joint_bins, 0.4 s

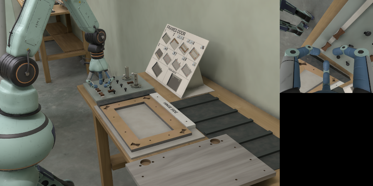R joints -23 16 126 -7 29 18, 330 151 52, 0 0 -100, 98 19 0, 36, tips 0 -26 133, 23 13 132, -22 13 133. Torso joints 255. Base. Camera -71 -1340 699, 34 84 -41, 92 -40 -5

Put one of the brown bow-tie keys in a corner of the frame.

128 130 128 127 126 163 64 128 128 128 128 128 128 128 128 128 128 128 128 128
